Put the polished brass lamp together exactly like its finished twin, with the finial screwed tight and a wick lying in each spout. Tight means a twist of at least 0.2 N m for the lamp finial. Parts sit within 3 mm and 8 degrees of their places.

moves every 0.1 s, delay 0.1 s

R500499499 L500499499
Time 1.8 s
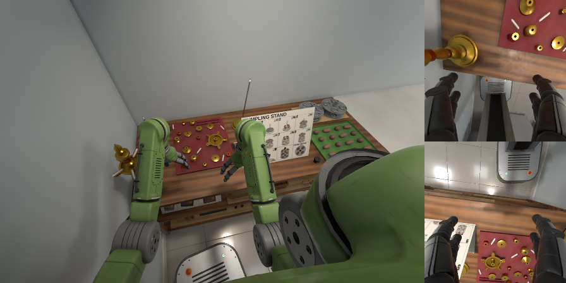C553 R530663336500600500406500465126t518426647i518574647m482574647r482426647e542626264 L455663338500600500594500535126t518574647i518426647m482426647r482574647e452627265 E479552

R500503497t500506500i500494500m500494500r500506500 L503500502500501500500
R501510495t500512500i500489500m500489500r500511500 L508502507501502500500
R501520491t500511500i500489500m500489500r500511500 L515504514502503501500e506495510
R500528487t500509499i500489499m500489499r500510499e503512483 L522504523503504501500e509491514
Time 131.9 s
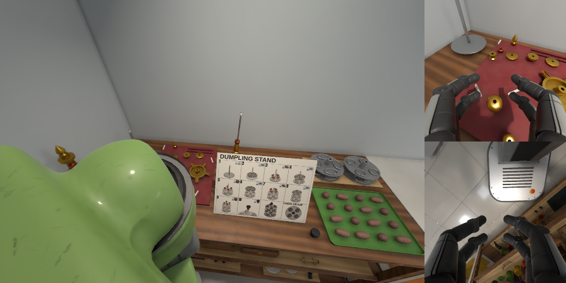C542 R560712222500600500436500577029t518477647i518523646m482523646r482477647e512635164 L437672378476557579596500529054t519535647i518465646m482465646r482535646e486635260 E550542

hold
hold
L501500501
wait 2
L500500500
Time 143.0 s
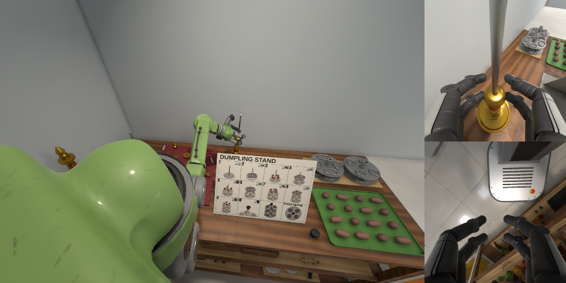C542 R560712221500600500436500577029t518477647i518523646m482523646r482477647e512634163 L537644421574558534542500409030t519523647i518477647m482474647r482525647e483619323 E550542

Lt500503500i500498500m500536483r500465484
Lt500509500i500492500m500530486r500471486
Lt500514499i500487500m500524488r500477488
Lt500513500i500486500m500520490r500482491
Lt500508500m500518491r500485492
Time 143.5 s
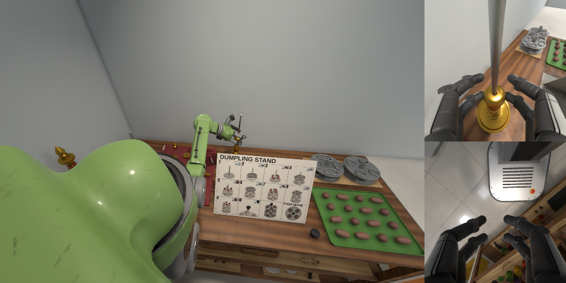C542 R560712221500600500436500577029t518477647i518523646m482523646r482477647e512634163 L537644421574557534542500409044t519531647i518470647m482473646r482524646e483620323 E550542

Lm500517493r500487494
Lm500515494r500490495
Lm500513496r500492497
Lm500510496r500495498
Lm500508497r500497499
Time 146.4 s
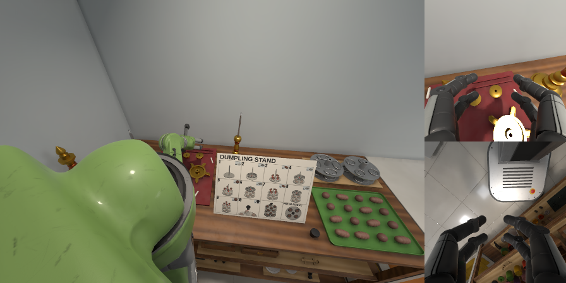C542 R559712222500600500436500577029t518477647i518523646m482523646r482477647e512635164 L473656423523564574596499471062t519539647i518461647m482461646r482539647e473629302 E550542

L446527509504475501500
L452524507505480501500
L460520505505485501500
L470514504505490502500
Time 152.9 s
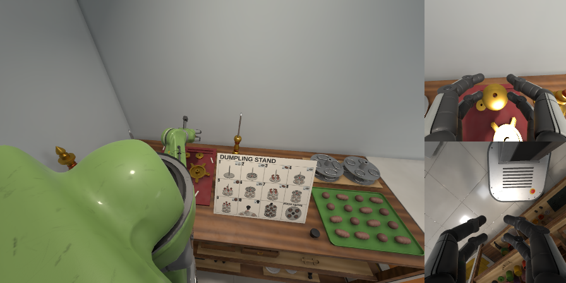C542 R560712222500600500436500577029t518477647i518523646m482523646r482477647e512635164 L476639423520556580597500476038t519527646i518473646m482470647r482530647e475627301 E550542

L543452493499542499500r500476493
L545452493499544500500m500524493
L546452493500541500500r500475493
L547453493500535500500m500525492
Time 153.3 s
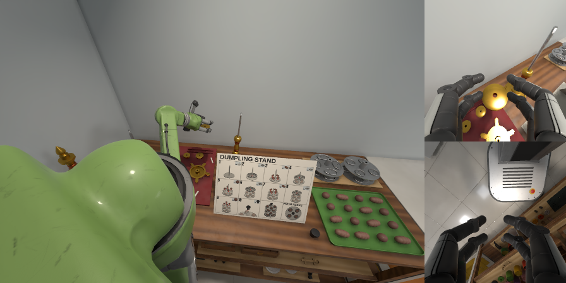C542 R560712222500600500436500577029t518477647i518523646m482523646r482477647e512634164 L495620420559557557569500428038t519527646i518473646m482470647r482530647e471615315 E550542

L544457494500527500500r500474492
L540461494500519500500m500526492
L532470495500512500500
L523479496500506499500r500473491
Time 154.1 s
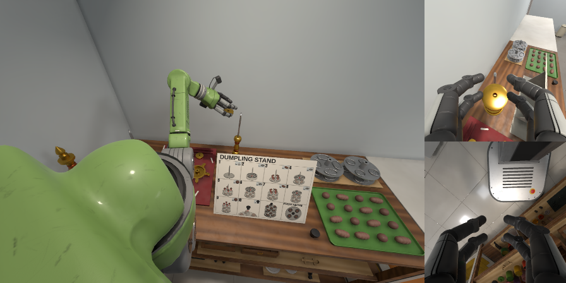C542 R559712222500600500436500577029t518477647i518523646m482523646r482477647e512634163 L521597416578557524529500404038t519527646i518473646m482470647r482530647e475595332 E550542

Lm500529490r500471490
hold
Lr500470490
Lm500530489r500470489
hold
L504498500r500469489
L511497502m500531489
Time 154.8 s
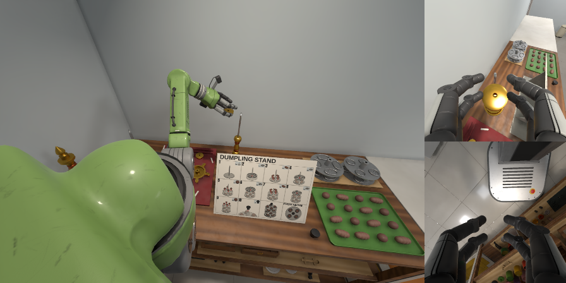C542 R560712221500600500436500577029t518477647i518523646m482523646r482477647e512634163 L521597416579557524529500404038t519527646i518473646m482471647r482530647e475596332 E550542

L520497504r500468488
L527498506
L528499507m500532488
L526501506r500467487
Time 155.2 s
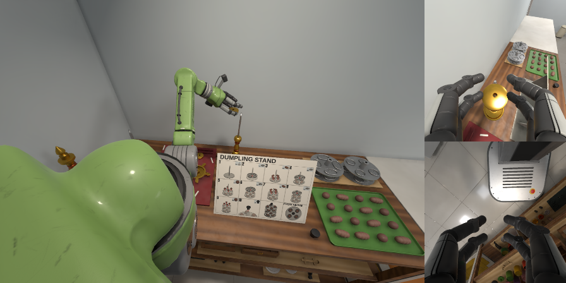C542 R560712221500600500436500577029t518477647i518523646m482523646r482477647e512634163 L528597418579557524529500404038t519527646i518473646m482471647r482530647e479594334 E550542

L519502504
L511504502m500533488r500466487
L505504500
L502506498m500534487
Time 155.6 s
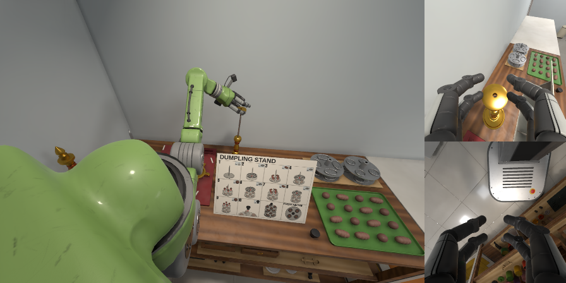C542 R559712221500600500436500577029t518477647i518523646m482523646r482477647e511634163 L536598421579557524529500404038t519527646i518473646m482470647r482529647e482594336 E550542

L500506498r500466486
L500506498r500465486
L500509498m500535486
L500515498
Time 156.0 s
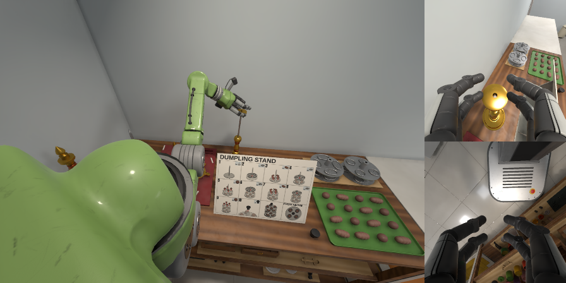C542 R560712221500600500436500577029t518477647i518523646m482523646r482477647e512634163 L537601421578557524529500404038t519527646i518473646m482471647r482529647e483596335 E550542

L500523498r500464485
L500532498m500536486
Re500499500 L500539499e500524494
L500540499r500463484
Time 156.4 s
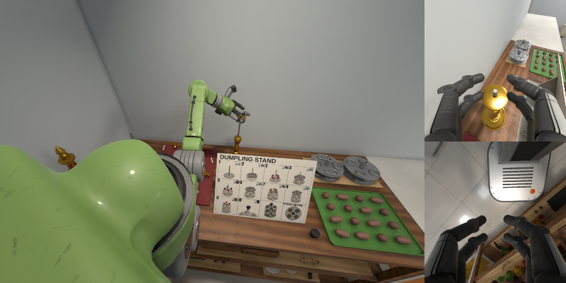C542 R560712222500600500436500577029t518477647i518523646m482523646r482477647e512634163 L537611421578557524529500404038t519527646i518473646m482471647r482529647e483601333 E550542

L500538498m500537485
L500534498
L500528499r500462484
L500523498
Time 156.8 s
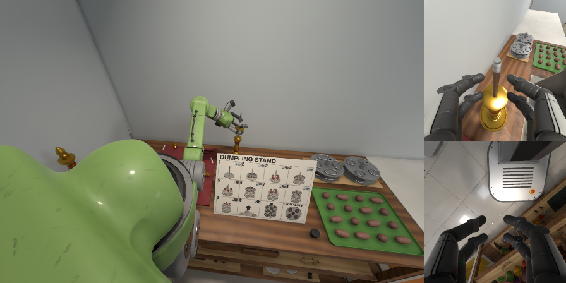C542 R559713221500600500436500577029t518477647i518523646m482523646r482477647e512634163 L537628421579557524529500404038t519527646i518473646m482471647r482529647e482610331 E550542

L500518498m500538484
L500514499
L500508499
hold
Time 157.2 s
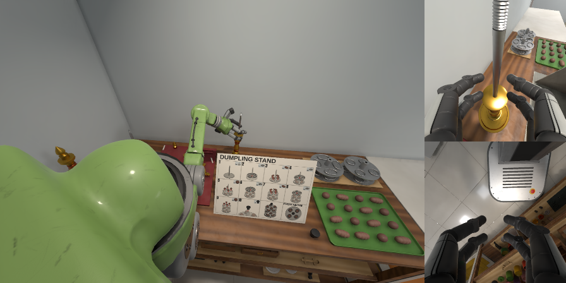C542 R559712221500600500436500577029t518477647i518523646m482523646r482477647e512634163 L537637421579557524529500404038t519527646i518473646m482471647r482529647e482613330 E550542

hold
hold
Lt500506500i500494500m500533486r500467486
Lt500512500i500488500m500527489r500473489
Lt500512500i500488500m500524490r500476490
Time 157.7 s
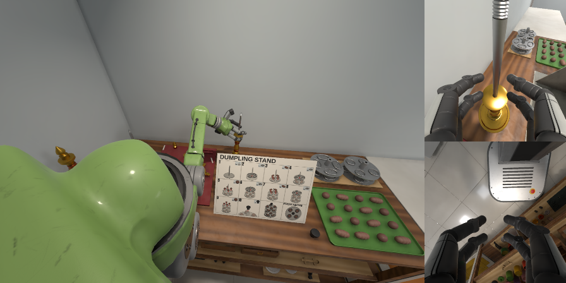C542 R560713222500600500436500577029t518477647i518523646m482523646r482477647e512634163 L537637421579557524529500404040t519528646i518472646m482471647r482529647e482614330 E550542

Lm500522491r500478491
Lm500521492r500480492
Lm500519493r500482493
Lm500517495r500483495
Lm500515496r500485496
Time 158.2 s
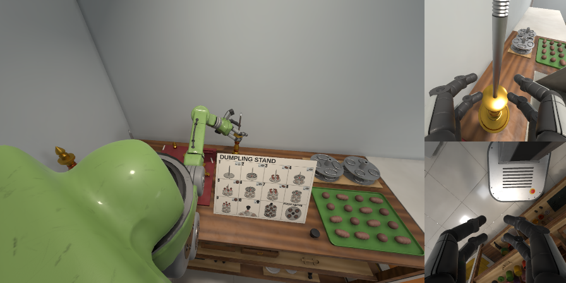C542 R559713222500600500436500577029t518477647i518523646m482523646r482477647e512634163 L537637421579557524529500404064t519540646i518460646m482470645r482530645e482614330 E550542

Lm500513497r500487497
Lm500511498r500488497
Lm500510498r500490498
Lm500508499r500492499
Lm500506499r500494499
Lm500504500r500495500
Lm500503500r500497500
Lm500501501r500499500
Lm500500501r500500501
Lm500498501r500502501
Lm500497501r500503501
Lm500495500r500505500
Lm500494500r500506500
Lm500494500r500506500
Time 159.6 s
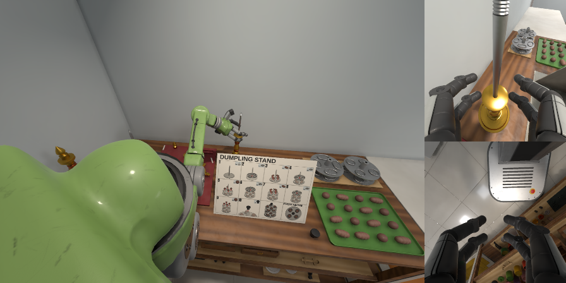C542 R559712222500600500436500577029t518477647i518523646m482523646r482477647e512634163 L537638421578557524529500404064t519540646i518460646m482466647r482534647e482614330 E550542

L497496497
L491492496
L482490494
L472489493
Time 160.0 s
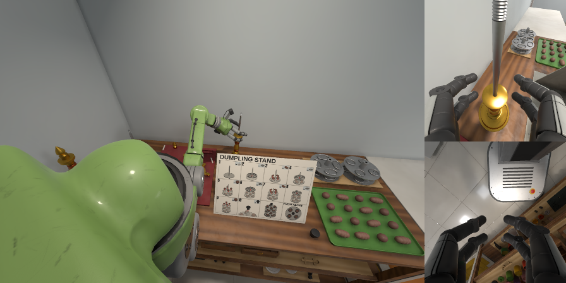C542 R559712221500600500436500577029t518477647i518523646m482523646r482477647e512634163 L536636420578557524530500404064t519540646i518460646m482460647r482540647e482614329 E550542

L461496494
L450508497
L445520499500496500500
L444524501500490500500
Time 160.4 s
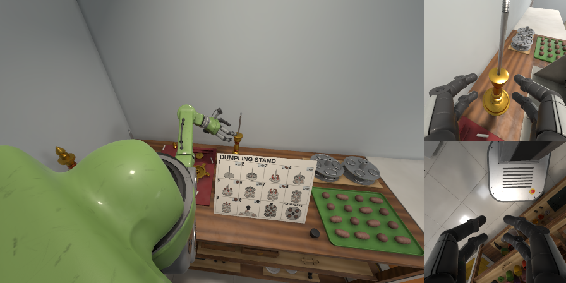C542 R559713222500600500436500577029t518477647i518523646m482523646r482477647e512634164 L520636419578557524530500405064t519540646i518460646m482460647r482540647e475614328 E550542

L445527503500481500500
L448528505499469501500
L452531507499461502500
L454533510499458502500
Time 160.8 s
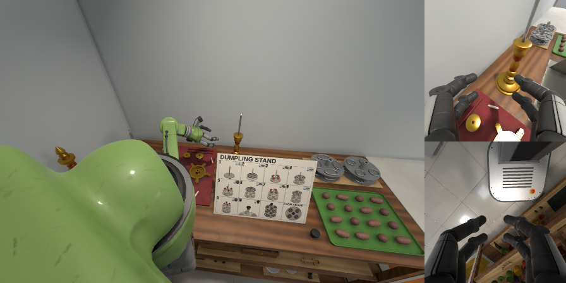C542 R560712221500600500436500577029t518477647i518523646m482523646r482477647e512634163 L497647421569557544554499416064t519540646i518460646m482460647r482540647e470621318 E550542

L454534513500460501500
L454534514501465501500
L457532513502473501500
L463528510502480500500
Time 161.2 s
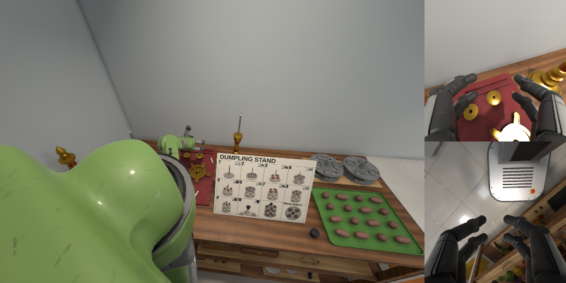C542 R559713222500600500436500577029t518477647i518523646m482523646r482477647e512634164 L476661428536559573590499456064t519540646i518460646m482460647r482540647e471629308 E550542

L472522507502486500500
L480515504501491501500
L489509502501495501500
hold
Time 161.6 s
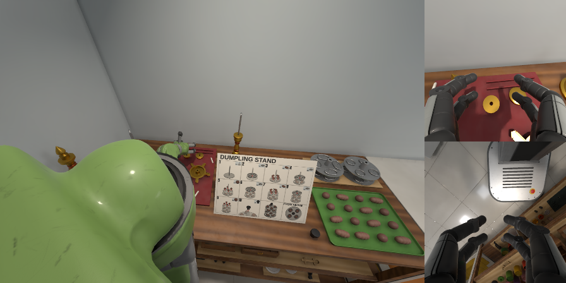C542 R560712222500600500436500577029t518477647i518523646m482523646r482477647e512634163 L463671431520558579597499476064t519540646i518460646m482460647r482540647e470632307 E550542

L500499500
hold
hold
hold
L500505499t500495500i500505500m500505500r500495500
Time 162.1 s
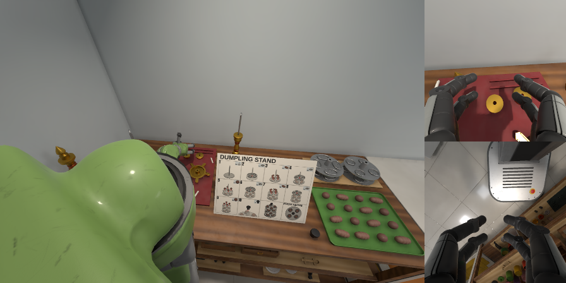C542 R560712222500600500436500577029t518477647i518523646m482523646r482477647e512634164 L462672432518557580598500478064t519540646i518460646m482460647r482540647e470632307 E550542

L500512498t500492499i500512499m500512499r500488499
L500519498t500498500i500502500m500502500r500498500
L501521499t500495499i500506499m500506499r500494499
L501520499t500501501i500498501m500498501r500502501
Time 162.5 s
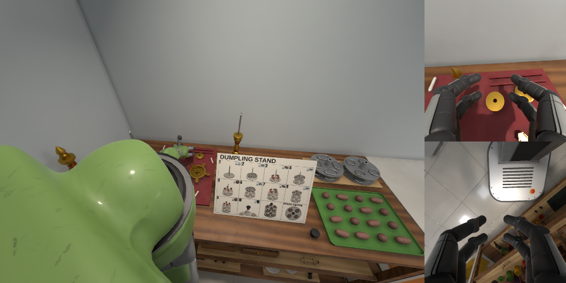C542 R560712222500600500436500577029t518477647i518523646m482523646r482477647e512634164 L462678431518557580598500478052t519535646i518466646m482466646r482534646e470633307 E550542

L501516499m500499500
L500513499
L500510498i500499500r500501500
L500504499
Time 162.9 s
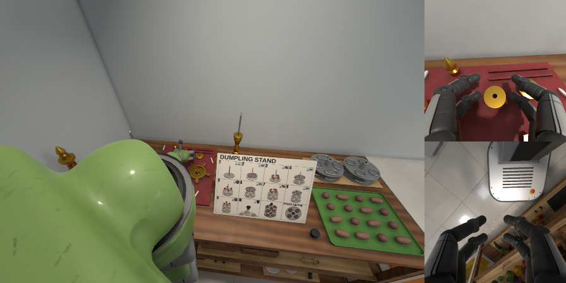C542 R560712222500600500436500577029t518477647i518523646m482523646r482477647e512634164 L462685431518557580598500478054t519535647i518466647m482466647r482535647e470635308 E550542

hold
hold
Lt500497500i500503500m500503500r500497500
Lt500491500i500508500m500508500r500491500
Lt500497500i500502500m500502500r500498500
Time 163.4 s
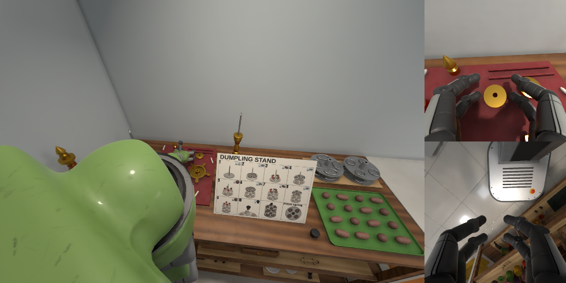C542 R560712222500600500436500577029t518477647i518523646m482523646r482477647e512634164 L462686431518557580598500478051t519534647i518466647m482467647r482534647e470635308 E550542

Lt500490498i500514497m500514497r500486497
Lt500497500i500502500m500502500r500497500
Lt500495500i500504500m500504500r500495500
Lt500496499i500506499m500508499r500492498
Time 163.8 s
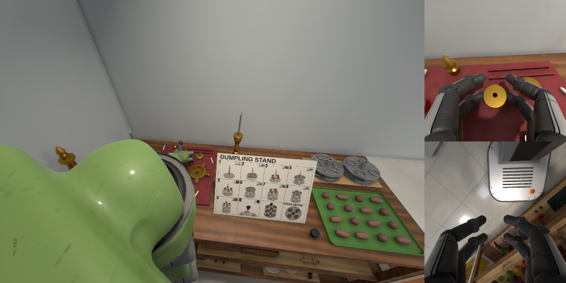C542 R560712222500600500436500577029t518477647i518523646m482523646r482477647e512634164 L462686431518557580598500478034t519526646i518475646m482472646r482527647e470635308 E550542

Lt500484494i500523492m500525492r500475491
Lt500475489i500535483m500538483r500462482
Lt500482492i500526487m500535484r500465484
Lt500513506i500482508m500503501r500497501
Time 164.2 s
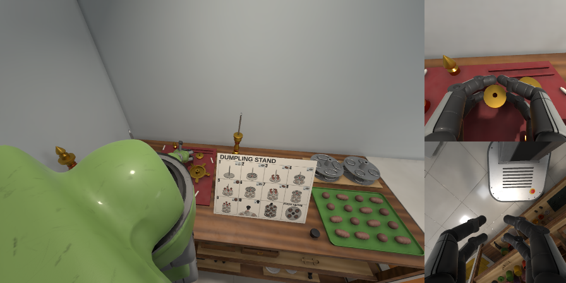C542 R560712222500600500436500577029t518477647i518523646m482523646r482477647e512634164 L462686431518557580598500478000t519508640i518497638m482474646r482525646e470635308 E550542

hold
Lt500513505i500481508m500504500r500496501
Lm500506499
Lm500507499r500494499
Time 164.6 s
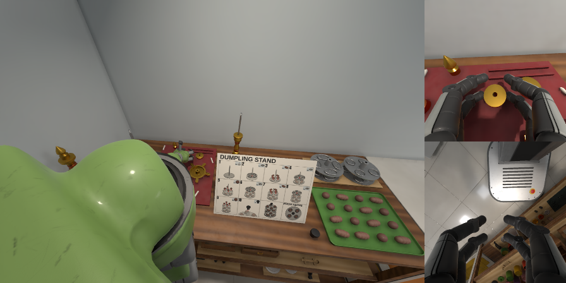C542 R560712222500600500436500577029t518477647i518523646m482523646r482477647e512634164 L462686431518557580598500478028t519523647i518479647m482473648r482527648e470635308 E550542

Lr500493499
Lm500508498r500492498
Lm500509498
Lr500491498
Lm500510498r500490498
Lm500511497r500490497
L500498500r500489497
L500495500m500512497
L500488499r500488497
L501480499500501500500m500513496
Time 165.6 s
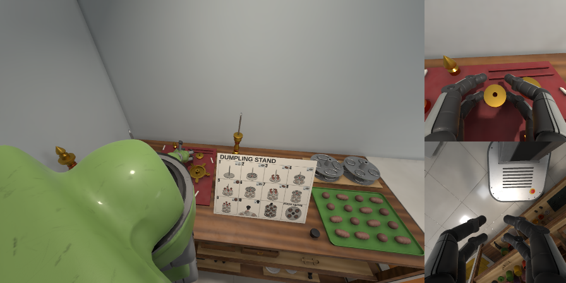C542 R560712222500600500436500577029t518477647i518523646m482523646r482477647e512634164 L462686431518557580598500478029t519523646i518478647m482474647r482526647e470635308 E550542

L506469498500504500500m500514496r500487496
L513461497500509500500r500486496
L521452497500518500500m500515496
L528448495500526500500r500485496
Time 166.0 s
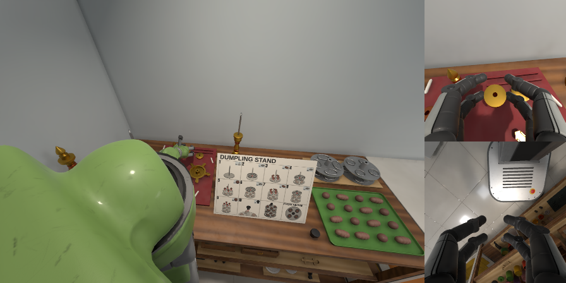C542 R560712222500600500436500577029t518477647i518523646m482523646r482477647e512634163 L464674431523557579596500472029t519523646i518477647m482474647r482526647e470633307 E550542

L532444495501534500500m500516495r500485495
L533446494500538499500r500484495
L534444495500540499500m500517495
L535444495500540499500r500483495
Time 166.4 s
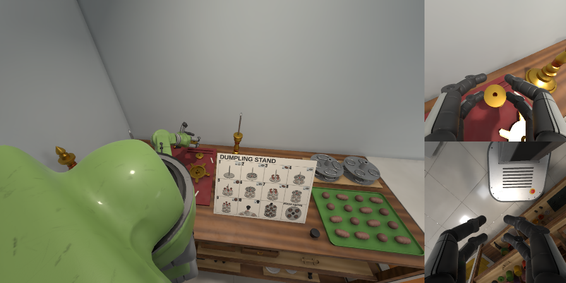C542 R560712222500600500436500577029t518477647i518523646m482523646r482477647e512634164 L478653428554557562575500434030t519523646i518477647m482474647r482526647e466624316 E550542

L536444495500537500500m500518494
L536444494500533500500r500482494
L537443494500529500500m500519494r500481494e504452540
L537443495500525500500
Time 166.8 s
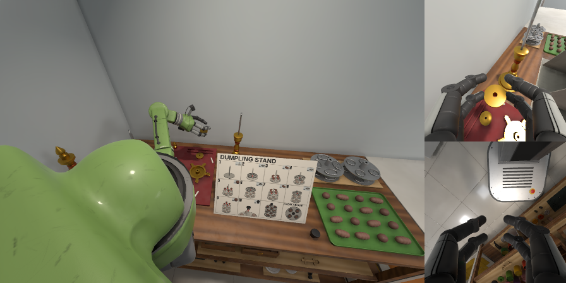C542 R560712221500600500436500577029t518477647i518523646m482523646r482477647e512634163 L493631425577557527533500406030t519523646i518477647m482474647r482526647e464606334 E550542

L537444496500521500500m500520494r500480494
L536445496500518500500r500480493e513452526
L532451496500514500500m500520493r500479493e513462521
L527459496500510500500m500521493e512472516
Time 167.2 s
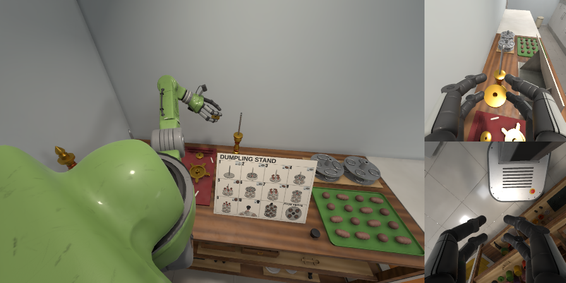C542 R560712221500600500436500577029t518477647i518523646m482523646r482477647e512634163 L508608423582557502502500400030t519523646i518477647m482474647r482526647e468586347 E550542

L520471496500506500500r500478493e509482510
L514480497500504500500m500522493e507488506
L507489497r500478492e503494504
L502495498m500523492r500477492
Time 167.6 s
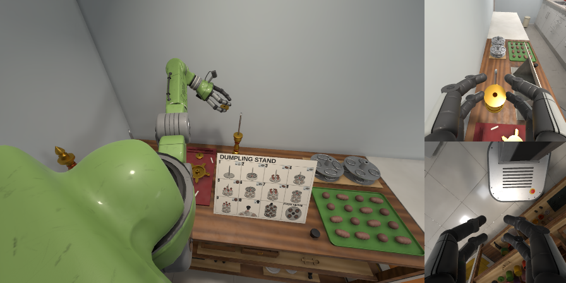C542 R559712221500600500436500577029t518477647i518523646m482523646r482477647e511634163 L517596422581558493491500400030t519523646i518477647m482474647r482526647e472577352 E550542

hold
Lm500524492r500476492
hold
Lm500525491r500475491
hold
Lr500474491
Lm500526491
hold
L499498497m500527490r500473490
hold
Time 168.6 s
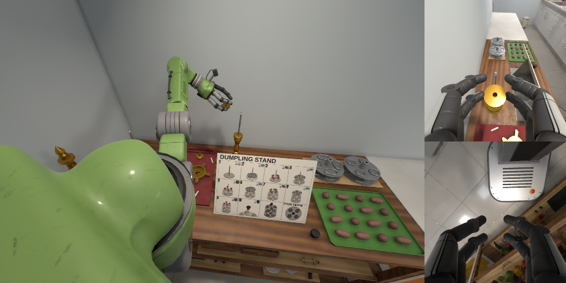C542 R560712221500600500436500577029t518477647i518523646m482523646r482477647e512634163 L518595422582557492491500400030t519523646i518477647m482474647r482526647e473577352 E550542

L499498497m500528490r500472490
hold
Lm500528489
Lm500529489r500471489
L505498498
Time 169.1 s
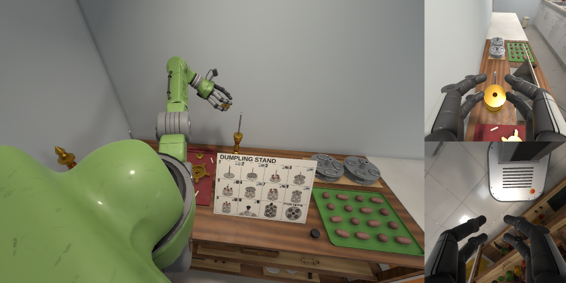C542 R560712221500600500436500577029t518477647i518523646m482523646r482477647e512634163 L518595422582557492491500400030t519523646i518477647m482474647r482526647e472577352 E550542

L514498497m500530489r500470489
L524499496m500530488
L531499495r500470488
L533499495m500531488r500469488
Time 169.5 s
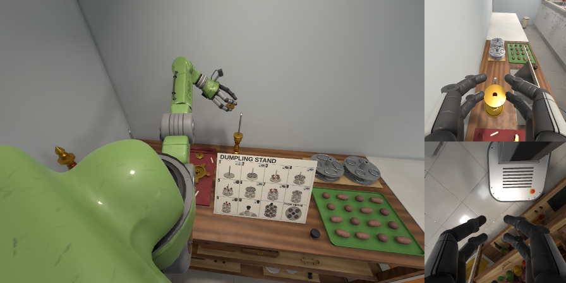C542 R560712221500600500436500577029t518477647i518523646m482523646r482477647e512634163 L525595421582557492491500400030t519523646i518477647m482474647r482525647e475578351 E550542

L530501495
L523502496m500532487
L514503497r500468487
L506504497
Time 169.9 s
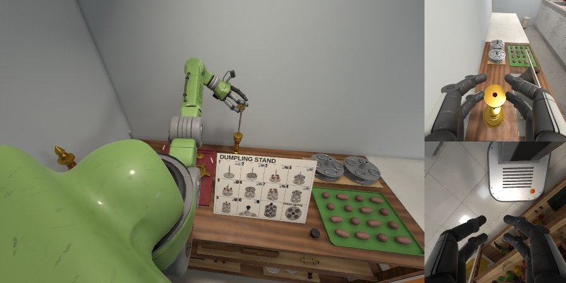C542 R559712221500600500436500577029t518477647i518523646m482523646r482477647e511634163 L536596420581558492491500400030t519523646i518477647m482474647r482525647e481580351 E550542

L502506497m500533487
L500506498m500533486r500467487
L500507498m500534486
L500509498r500467486
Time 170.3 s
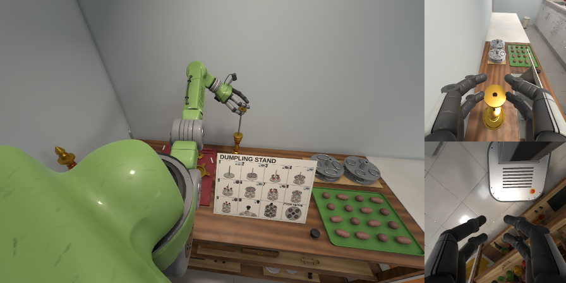C542 R559712221500600500436500577029t518477647i518523646m482523646r482477647e512634163 L537599420582557492491500400030t519523646i518477647m482474647r482525647e482583350 E550542

L500514498r500466486
L500520499m500535485
L500529498
L500535498r500465485
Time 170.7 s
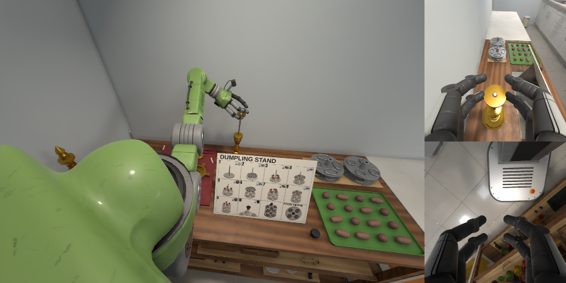C542 R560712221500600500436500577029t518477647i518523646m482523646r482477647e512634163 L537606420581557492491500400030t519523646i518477647m482475647r482525647e482586350 E550542

L500537498m500536484
L500535498
L500531498r500464485
L500526498m500537484
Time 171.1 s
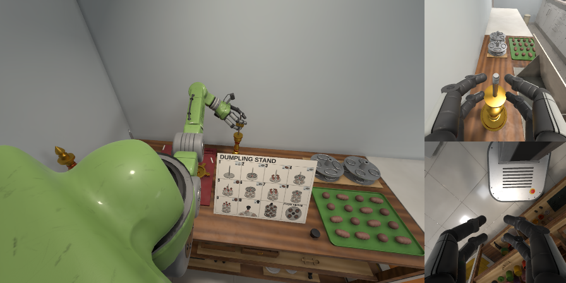C542 R560712221500600500436500577029t518477647i518523646m482523646r482477647e512634163 L537622420582557492491500400030t519523646i518477647m482475647r482525647e482595348 E550542

L501520498m500537483r500464484
L500516498r500463484
L500512498m500538483
L500508498
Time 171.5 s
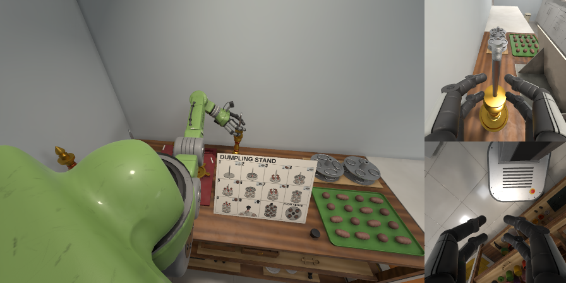C542 R560712221500600500436500577029t518477647i518523646m482523646r482477647e512634163 L537631420582557492491500400030t519523646i518477647m482474647r482525647e482599348 E550542

hold
hold
Lm500538482r500463483
Lt500503500i500496500m500535484r500466485
Lt500509500i500491500m500530486r500471487
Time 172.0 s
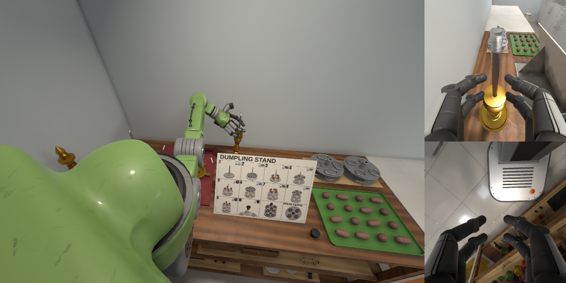C542 R560712222500600500436500577029t518477647i518523646m482523646r482477647e512634163 L537632420582557493491500400030t519523646i518477647m482474647r482525647e482600348 E550542

Lt500512500i500487500m500524488r500477489
Lm500522489r500479490
Lm500521490r500480491
Lm500519492r500482492
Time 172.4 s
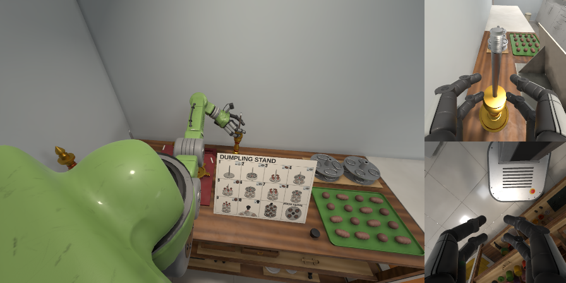C542 R559712221500600500436500577029t518477647i518523646m482523646r482477647e512634163 L537632420582557493491500400052t519534647i518466647m482474645r482526645e482600348 E550542

Lm500517494r500484494
Lm500515495r500486495
Lm500514496r500487496
Lm500512497r500489497
Lm500510497r500491497
Lm500509498r500493498
Lm500507499r500495499
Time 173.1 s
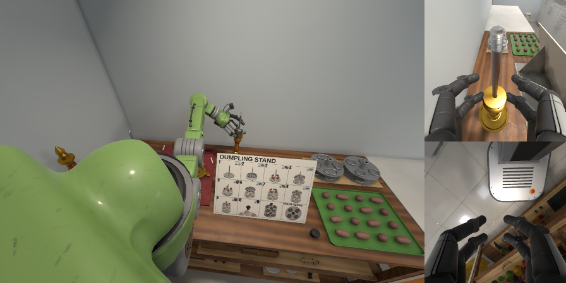C542 R559712221500600500436500577029t518477647i518523646m482523646r482477647e511634163 L537632420582557493491500400055t519535646i518464647m482473645r482527644e482600348 E550542

Lm500505499r500496499
Lm500504500r500498500
L500499499m500502500r500500501
Lm500500501r500501501
Lm500499501r500502501
Lm500497501r500503501
Lm500496501r500505501
Lm500493501r500506501
